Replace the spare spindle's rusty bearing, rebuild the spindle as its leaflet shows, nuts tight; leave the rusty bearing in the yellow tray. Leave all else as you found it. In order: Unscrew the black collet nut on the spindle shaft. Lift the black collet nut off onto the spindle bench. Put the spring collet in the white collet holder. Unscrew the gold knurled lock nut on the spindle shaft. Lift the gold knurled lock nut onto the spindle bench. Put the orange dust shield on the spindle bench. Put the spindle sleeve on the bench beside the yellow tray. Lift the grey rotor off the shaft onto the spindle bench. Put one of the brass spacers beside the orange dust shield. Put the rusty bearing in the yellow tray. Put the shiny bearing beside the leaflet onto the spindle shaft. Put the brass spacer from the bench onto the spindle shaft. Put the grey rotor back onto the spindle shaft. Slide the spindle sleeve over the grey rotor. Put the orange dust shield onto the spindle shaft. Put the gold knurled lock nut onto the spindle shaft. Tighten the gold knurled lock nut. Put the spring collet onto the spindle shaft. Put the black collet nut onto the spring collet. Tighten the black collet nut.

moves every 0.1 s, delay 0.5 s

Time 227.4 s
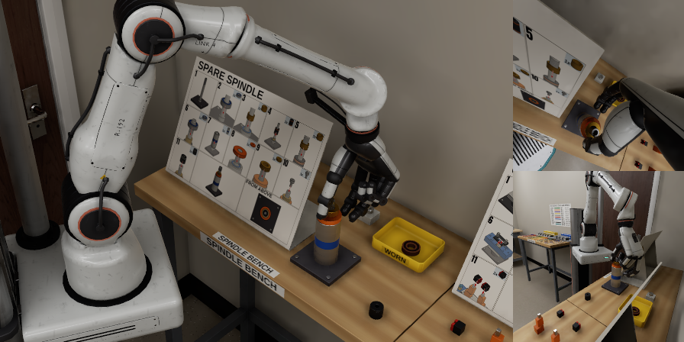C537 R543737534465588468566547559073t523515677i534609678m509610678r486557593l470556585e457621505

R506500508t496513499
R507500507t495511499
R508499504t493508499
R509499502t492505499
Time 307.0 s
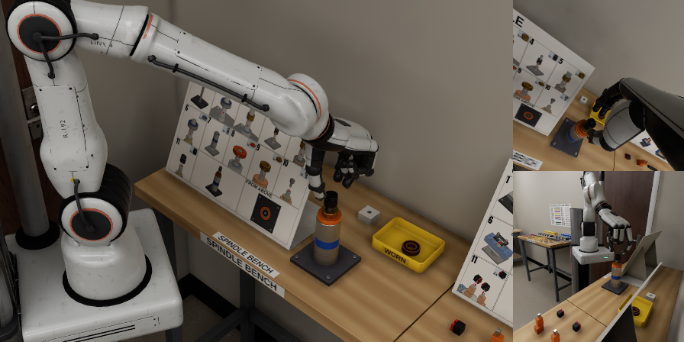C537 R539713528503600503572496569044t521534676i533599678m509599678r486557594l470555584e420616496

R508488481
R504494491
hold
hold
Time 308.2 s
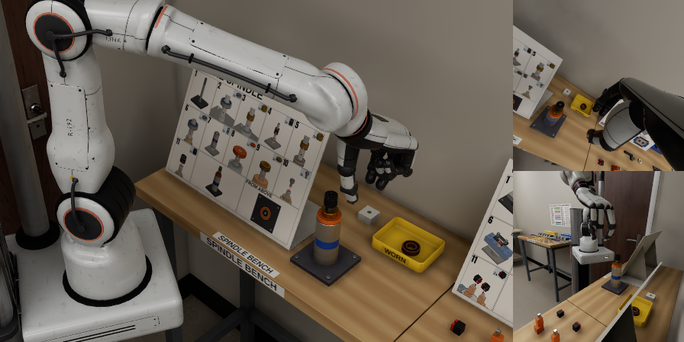C537 R550699505503600503572496570044t521534676i533599678m509599678r486557594l470555584e429616496

hold
hold
hold
hold
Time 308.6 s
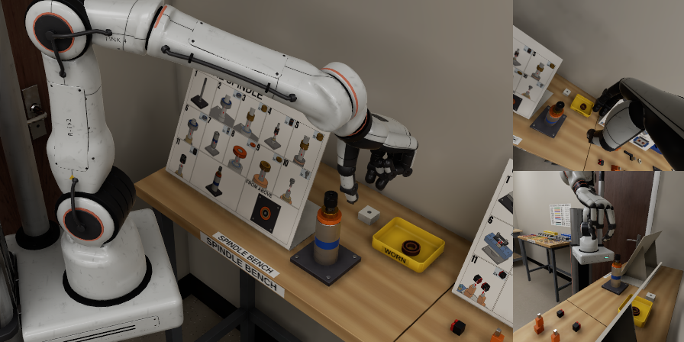C537 R550699505503600503572496570044t521534676i533599678m509599678r486557594l470555584e429616496

done
